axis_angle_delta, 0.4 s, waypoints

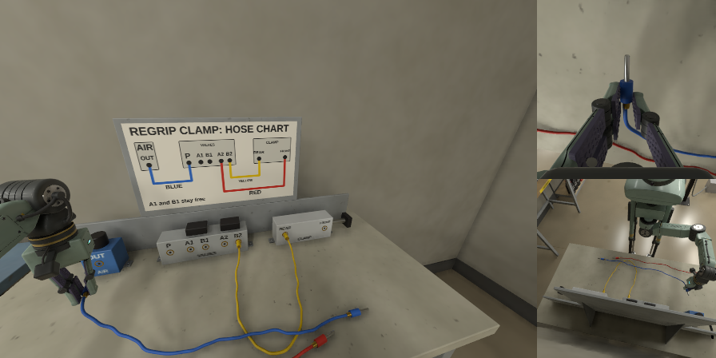R 648 334 101, 0 -2 -100, 32 -95 2, 15. Base. Camera 246 -22 500, 91 -22 -36, -24 -97 0

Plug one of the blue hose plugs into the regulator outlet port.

position: 6.0 5.8 -2.1; rotation: 0.06 -0.03 -1.00 17.6; gripper: 0.0
base: 0.0 0.0 0.0
